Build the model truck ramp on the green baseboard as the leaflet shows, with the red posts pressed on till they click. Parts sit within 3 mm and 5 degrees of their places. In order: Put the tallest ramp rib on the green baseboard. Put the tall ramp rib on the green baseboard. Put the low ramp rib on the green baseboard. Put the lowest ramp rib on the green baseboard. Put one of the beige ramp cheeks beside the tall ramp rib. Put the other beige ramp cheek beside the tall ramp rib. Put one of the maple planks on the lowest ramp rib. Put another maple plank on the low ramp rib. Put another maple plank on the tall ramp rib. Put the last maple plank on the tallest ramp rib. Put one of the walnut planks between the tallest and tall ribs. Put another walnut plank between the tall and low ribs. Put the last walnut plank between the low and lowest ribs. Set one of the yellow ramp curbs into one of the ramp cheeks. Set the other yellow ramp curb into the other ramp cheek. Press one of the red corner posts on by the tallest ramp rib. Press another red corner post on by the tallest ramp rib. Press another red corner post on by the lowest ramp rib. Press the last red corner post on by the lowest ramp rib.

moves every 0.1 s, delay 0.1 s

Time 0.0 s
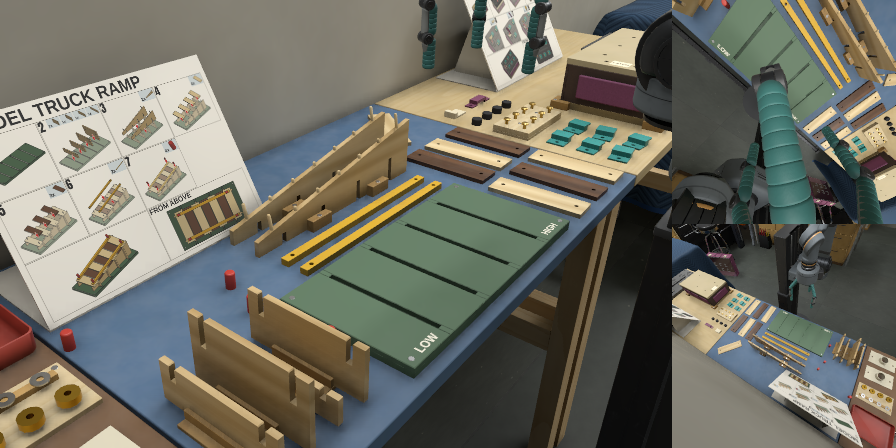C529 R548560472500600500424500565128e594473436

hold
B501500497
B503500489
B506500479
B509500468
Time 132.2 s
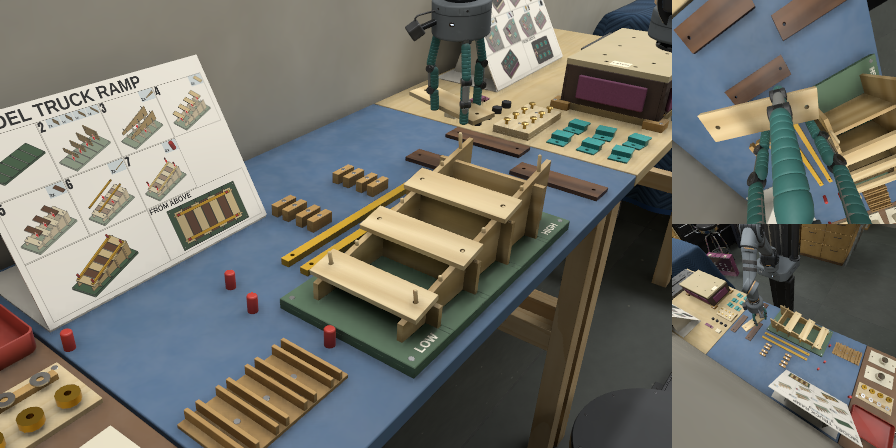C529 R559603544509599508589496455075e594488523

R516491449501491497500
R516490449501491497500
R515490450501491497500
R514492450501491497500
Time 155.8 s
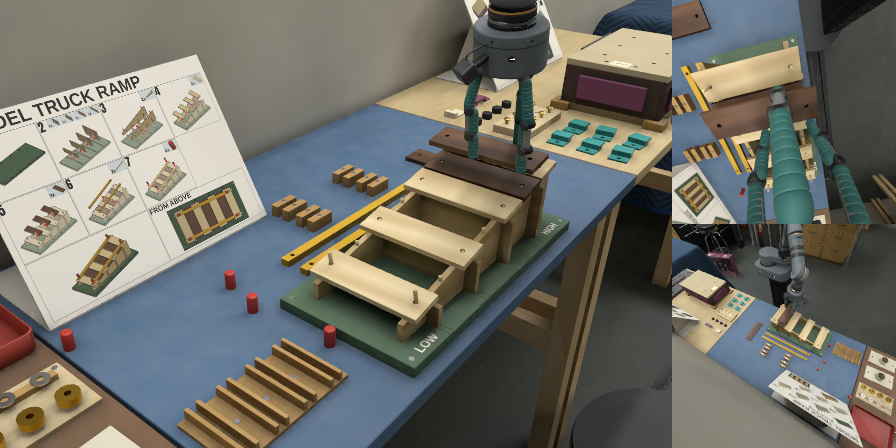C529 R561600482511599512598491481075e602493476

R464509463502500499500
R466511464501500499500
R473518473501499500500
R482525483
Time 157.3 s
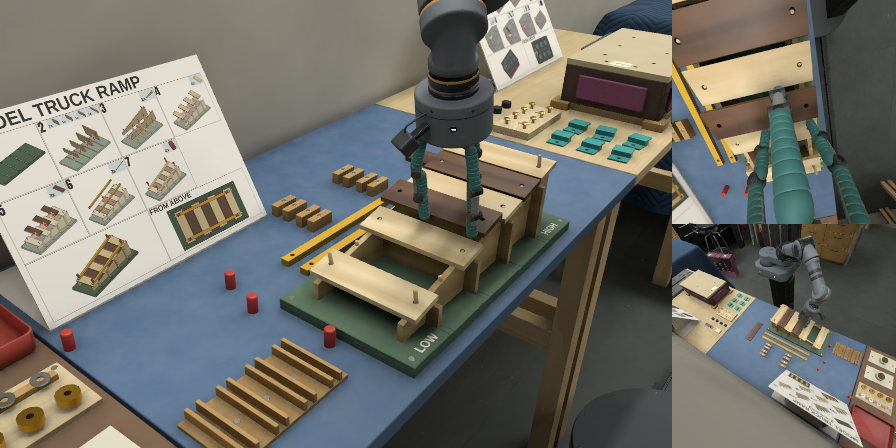C529 R545614466513598515598490481075e586511466

R502503501
R501503501
R501504500
R501505500
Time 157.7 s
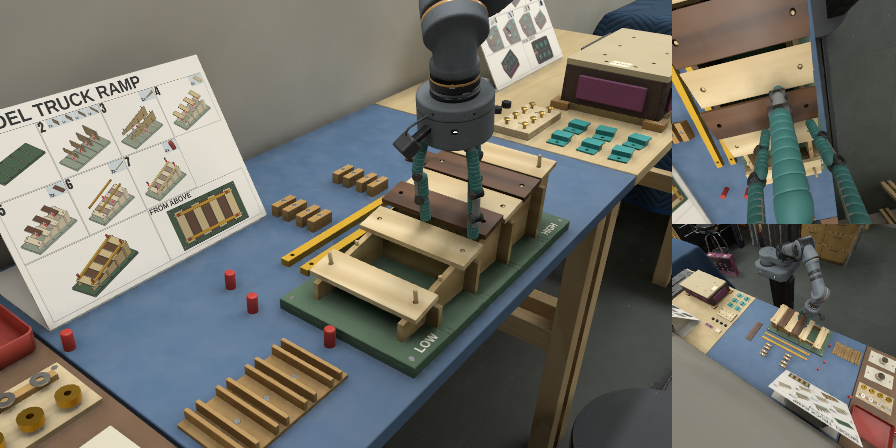C529 R546615466513598515598490481075e586512466

hold
R500501500
hold
hold
hold
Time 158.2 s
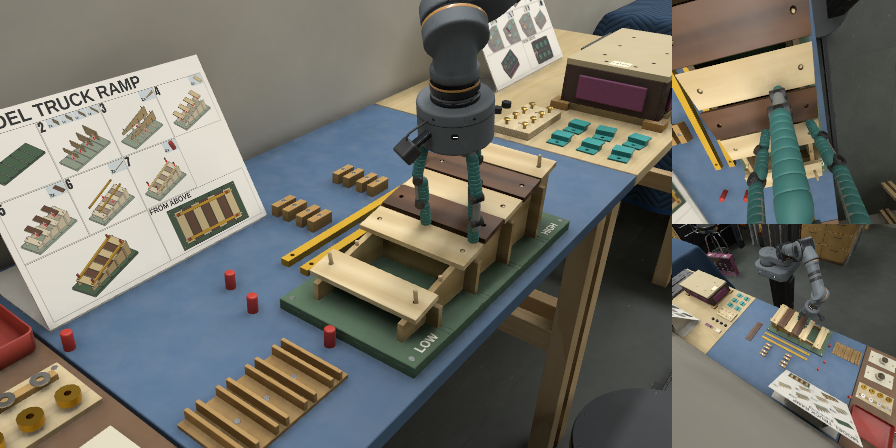C529 R546616466513598515598490481075e586512466

R500500500500500500514
R500500500500500500512
hold
hold
hold
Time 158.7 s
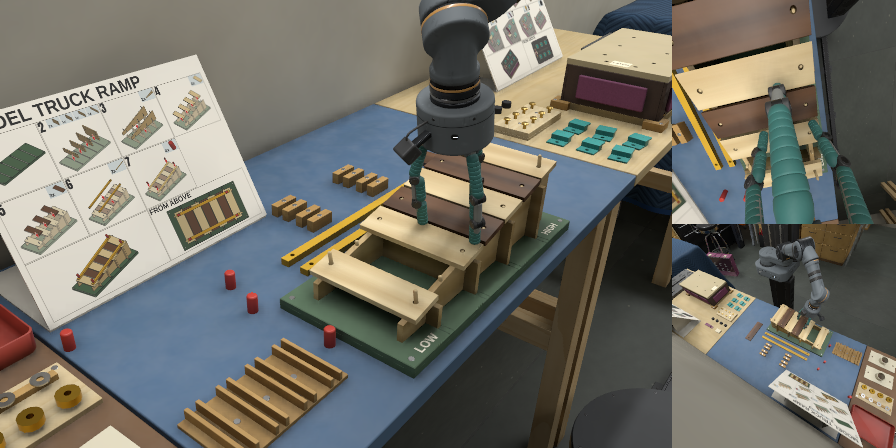C529 R546617466513598515598490481087e586512466

hold
R500492503
R500479508
R503476521499500501500e511482513
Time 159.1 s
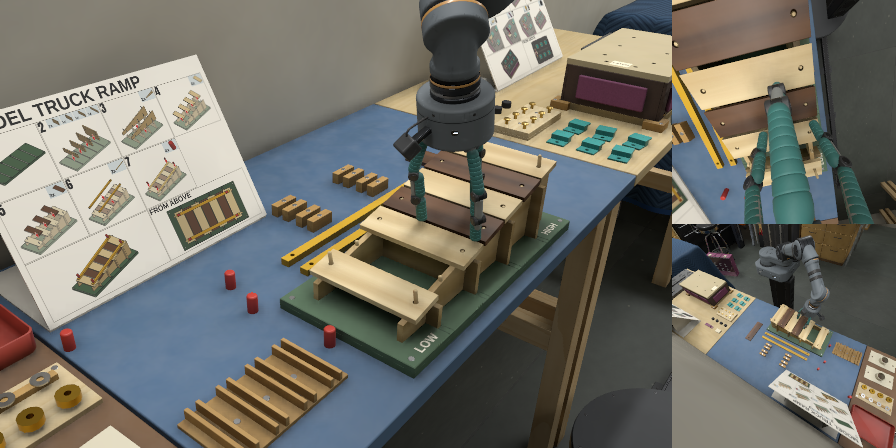C529 R546612468513598515598490481087e587509468

R507483538498500502500
R510490549498500502500
R510492552498500501500
R510492551498500501500
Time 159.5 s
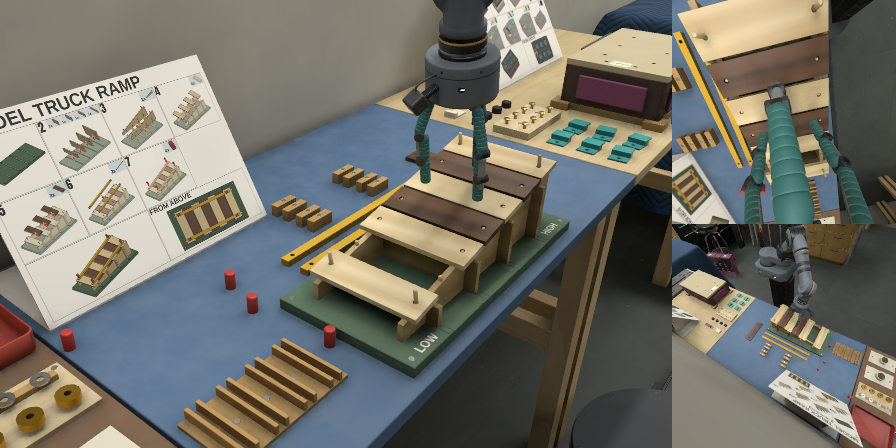C529 R550606487510599512598493482087e593500479

R511492551498500502500
R511491551498500502500
R510491551498500501500
R510492551498500501500
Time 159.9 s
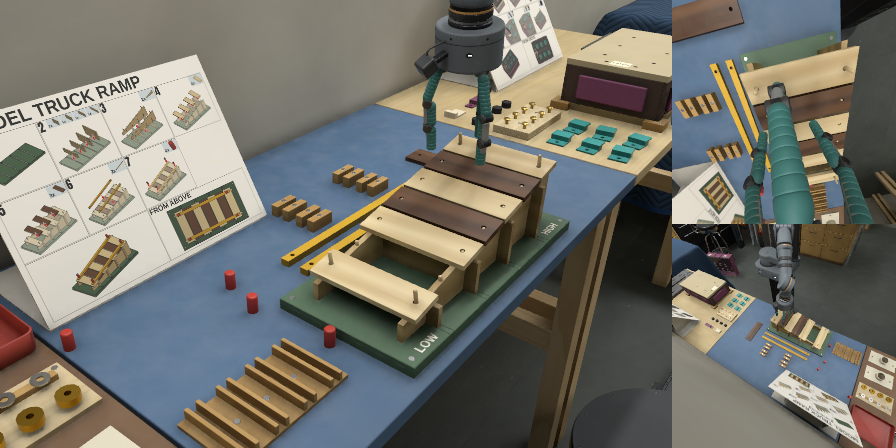C529 R554603507506599509598495482087e597495490

R510493551498500501500
R510492550498500502500
R510492550498500502500
R510492550498500501500e506497530
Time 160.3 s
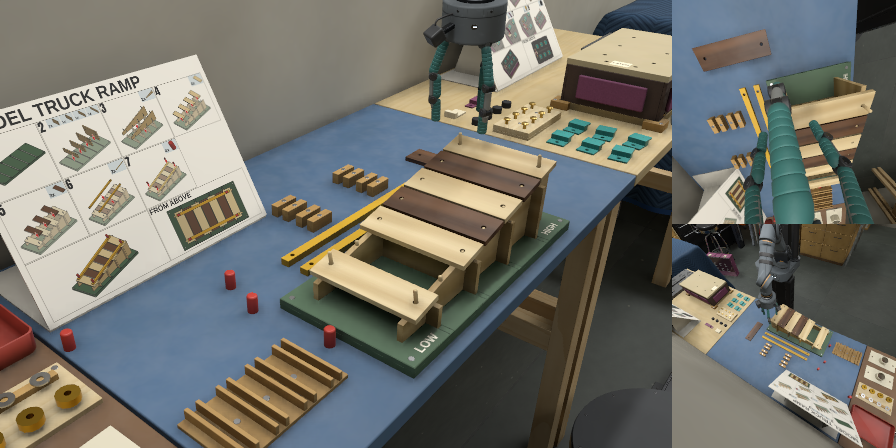C529 R560599532503600505599498483087e601490507

R510492551498500501500e505499531
R510497549497500502500e505502532
R509506545497500502500
R507516535
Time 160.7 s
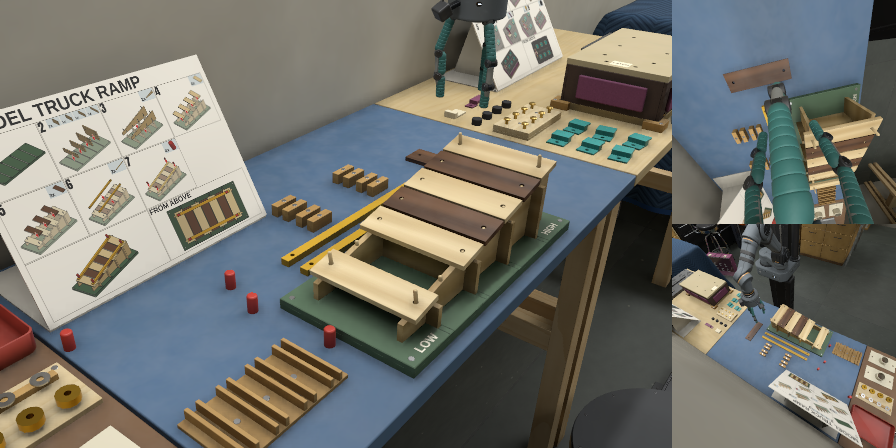C529 R564598551501600501599499483087e603490518

R503525523500500501500
R501531511
R501533504
R501535501
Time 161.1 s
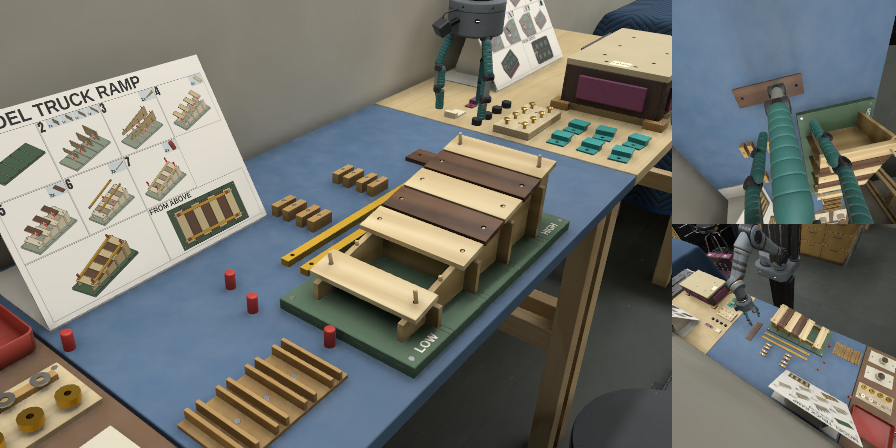C529 R566611560500600499599500483087e599498529

R500535500
R499534499
R499533499
R500528500
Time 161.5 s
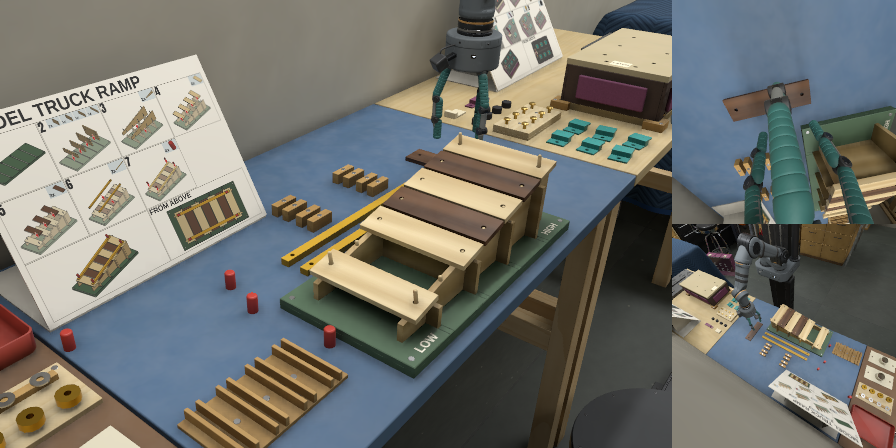C529 R566626560500600499599500483087e594507534

R500520500
R500511500
R500504500
hold
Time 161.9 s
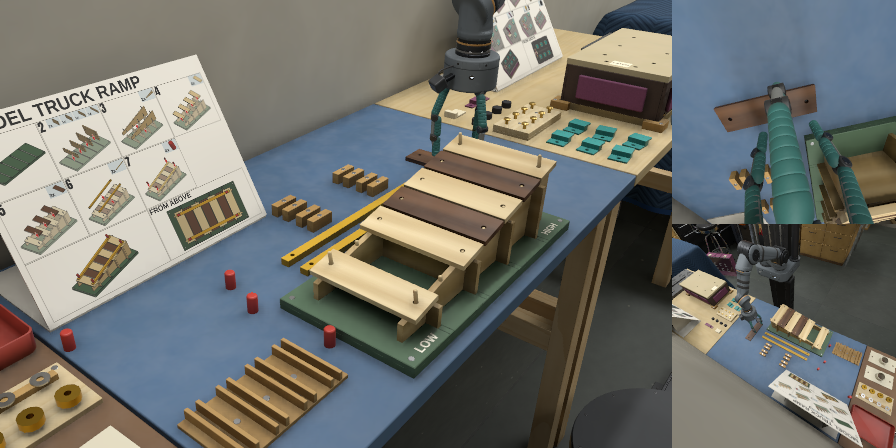C529 R566632560500600500599500483087e593511535

R500500500
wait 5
R501505497
R501510493
R501511494
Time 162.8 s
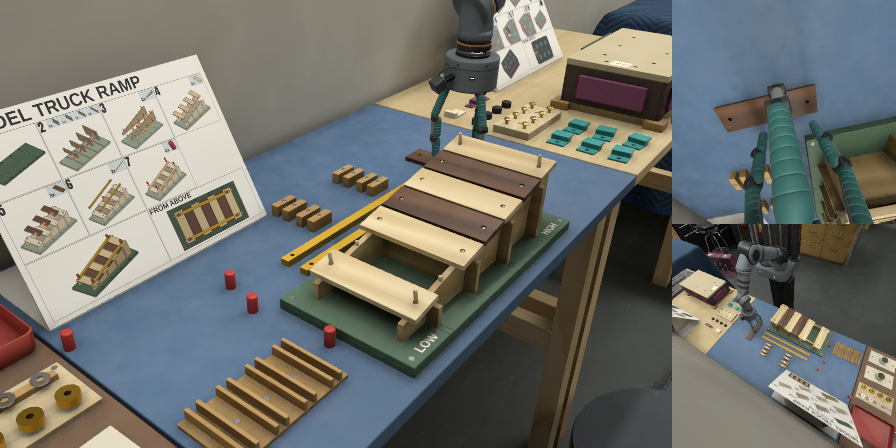C529 R566634559500600500599500483087e592512535

R501509497
R500508499
R500508499
hold
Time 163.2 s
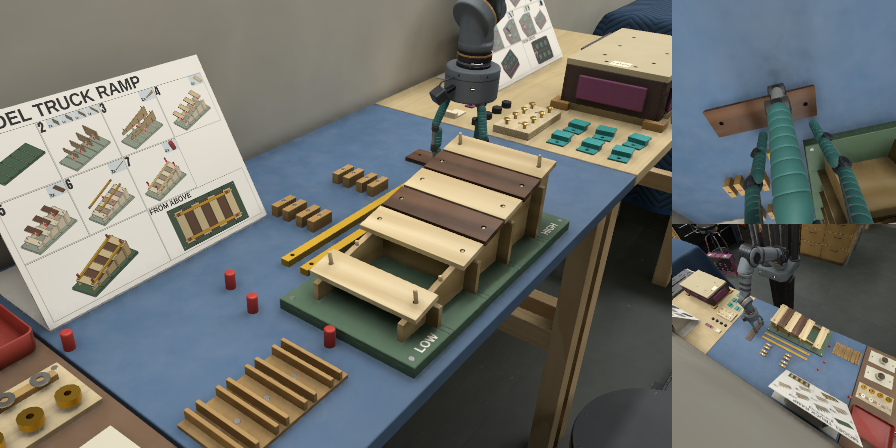C529 R566637558500600500599500483087e592514535

R499501500
hold
hold
R500500500500500500460
R500500500500500500460
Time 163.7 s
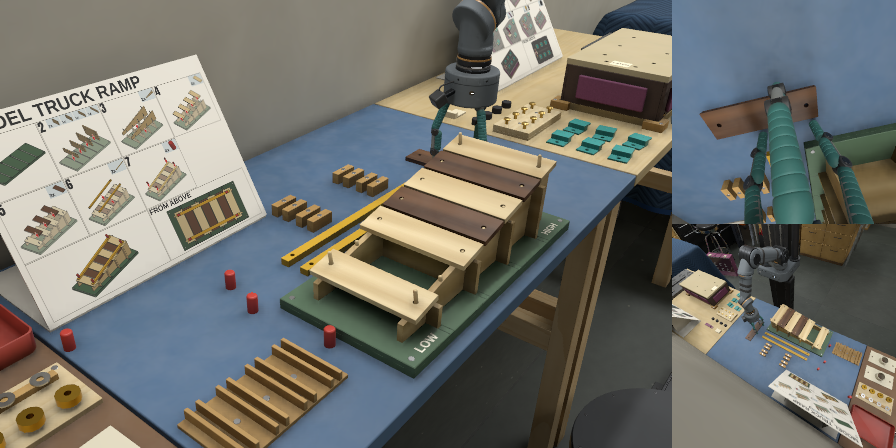C529 R566639557500600500599500483087e591515535

R500500500500500500460
R500500500500500500460
R500500500500500500490
R500500500500500500490
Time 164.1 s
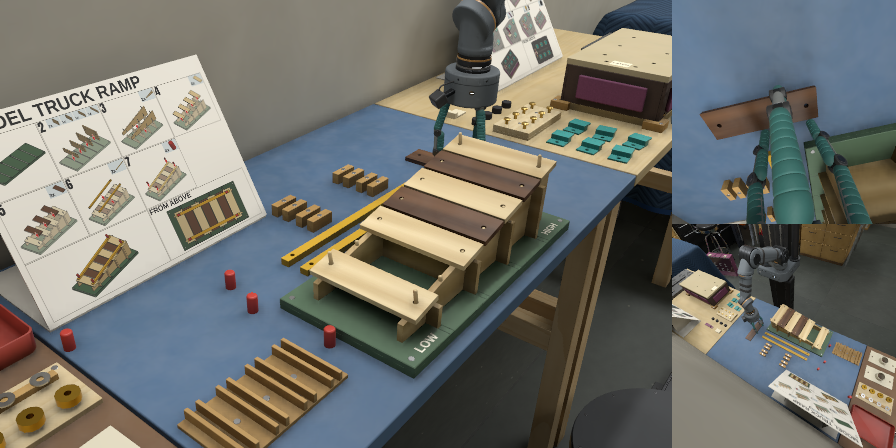C529 R566639557500600500599500483076e591515535

R500500500500500500490
hold
R500499500
R500491500
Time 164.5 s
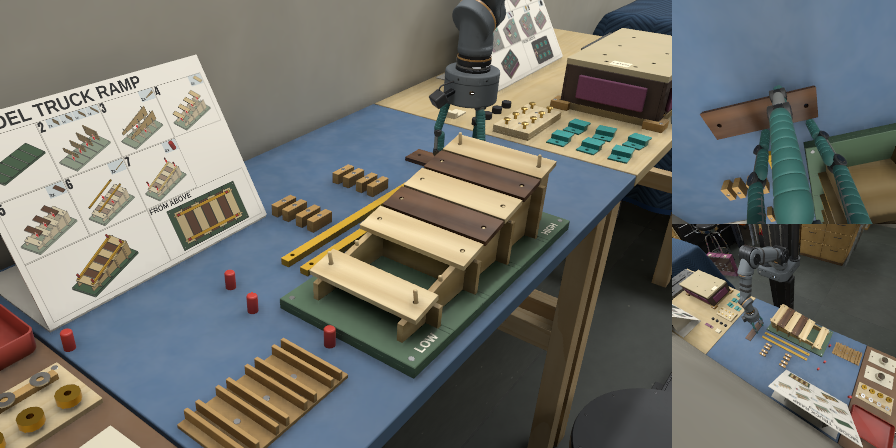C529 R566639557500600500599500483075e591515535

R500482500
R501482500
R501487500
hold
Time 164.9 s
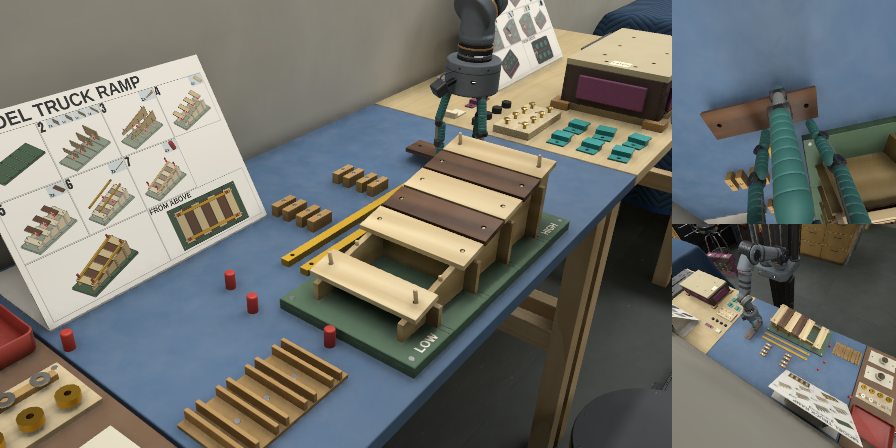C529 R566633557499600500599501483075e593511534

hold
R500500500
hold
R500497500
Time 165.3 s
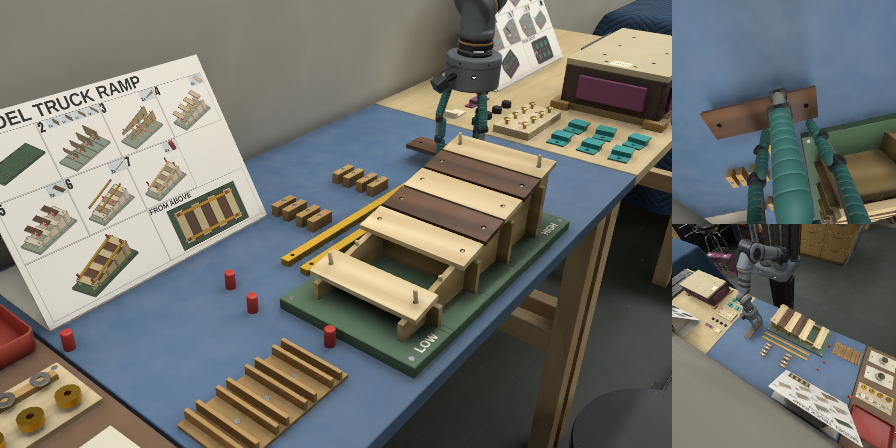C529 R566631557500600500599500483075e593509533

R500483500
R500467500
R501457499
R501453499e515475487
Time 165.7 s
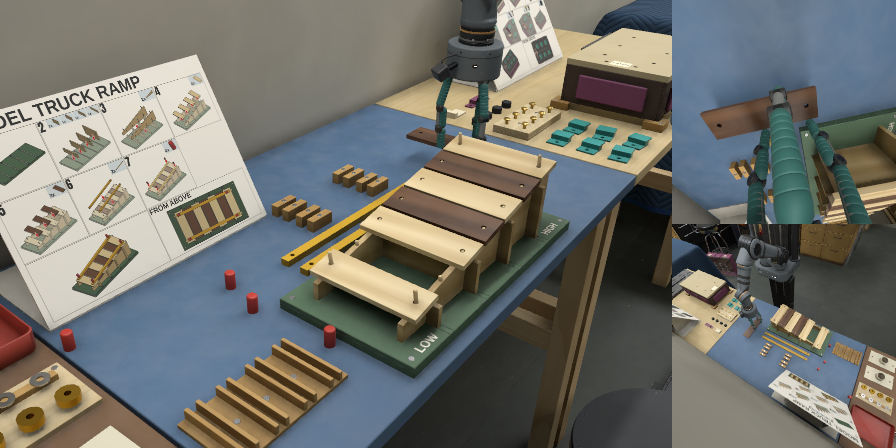C529 R566624558499600500599501484075e596504531

R500452500e515477487
R500453500499500499500e514479489
R500459500
R500466500
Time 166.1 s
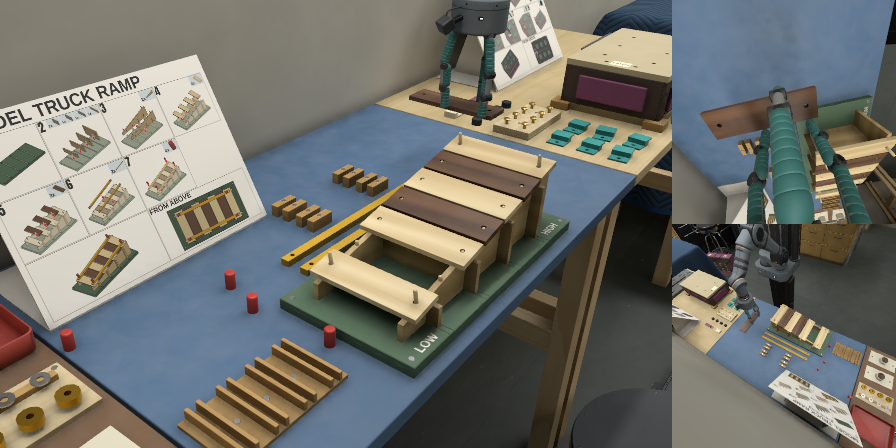C529 R566603557499600500599501483075e603493525

R500476500
R500486500
R500494500
hold
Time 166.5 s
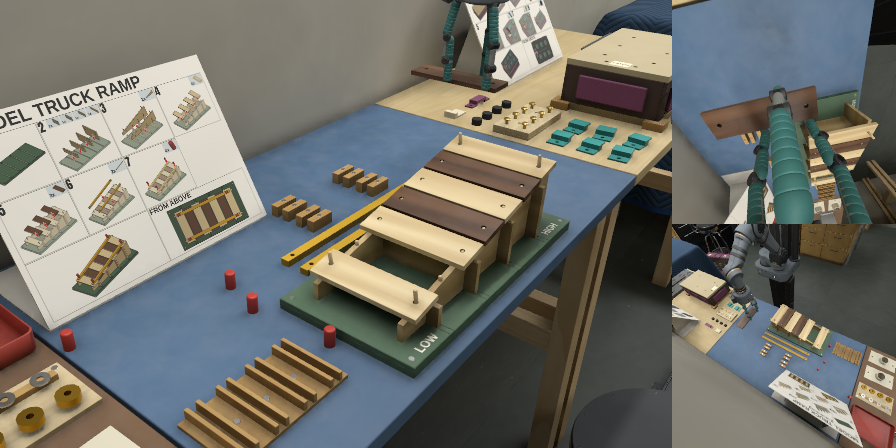C529 R566592557500600499599500484075e606489523

hold
hold
B500503503
B500512510
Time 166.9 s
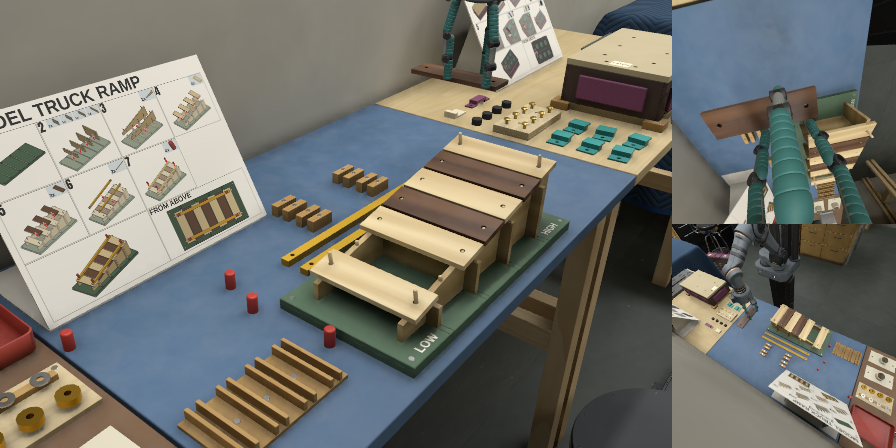C529 R566591557500600499599500484075e605489522

R499500499 B500525521
B500538532
B501549541
B503555547
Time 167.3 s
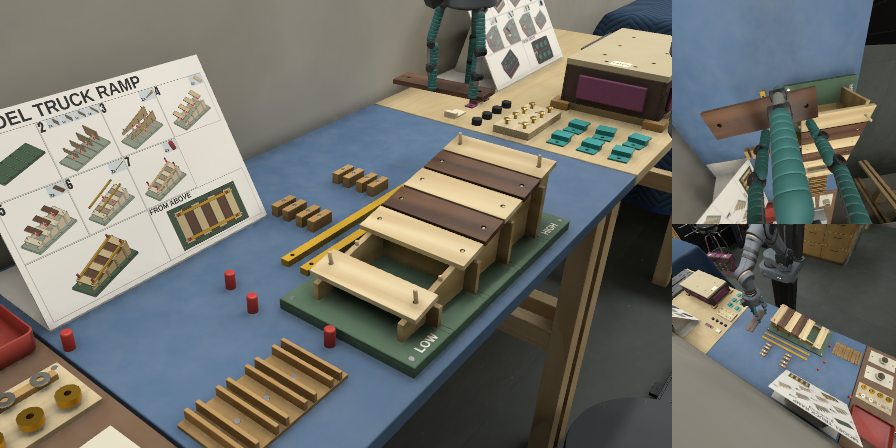C529 R551591534500600499600500493075e594489503

B505560551
B507561552
B510559551
B512554547
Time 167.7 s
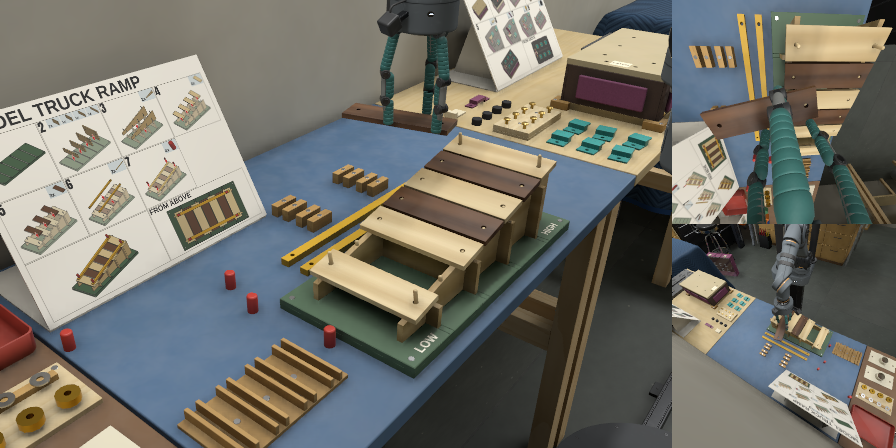C529 R529591493500600500600500508075e575489470

B511546540
B510536532
B508525523
B504512512
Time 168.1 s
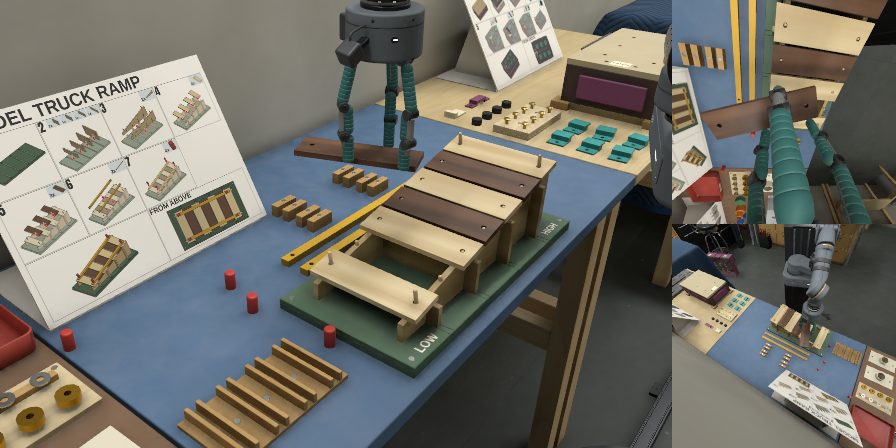C529 R515591466501600500598499519075e565489448

hold
hold
hold
hold
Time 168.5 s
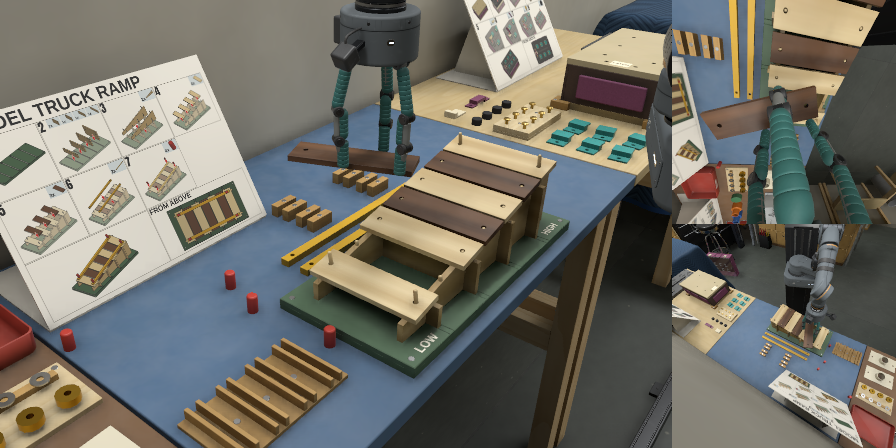C529 R515591466500600499598500519075e564489447

hold
hold
hold
hold
